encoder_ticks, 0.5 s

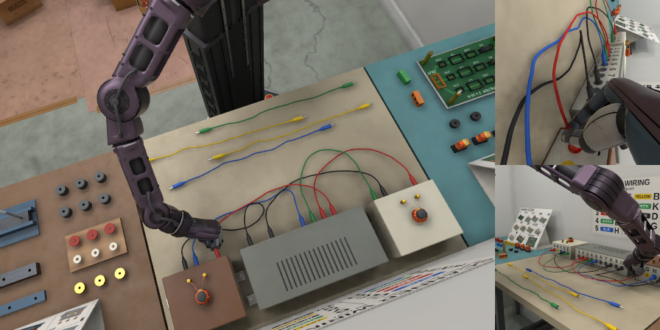R joints -9 63 -19 55 -29 42 23, 365 -515 42, 54 -27 -80, 44 90 0, 0, tips 15 31 105, 14 45 106, 5 37 53, -8 36 48, -18 35 43. Torso joints 792. Base. Camera 544 -514 965, -28 23 -93, 72 69 -5
1945,2769,1833,2679,1720,2523,2314,0,15,31,105,14,45,106,5,37,53,-8,36,48,-18,35,43,792,0,0,2048

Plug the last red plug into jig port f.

1930,2771,1845,2691,1728,2511,2307,0,13,45,100,16,31,100,5,37,53,-8,35,48,-18,34,43,792,0,0,2048
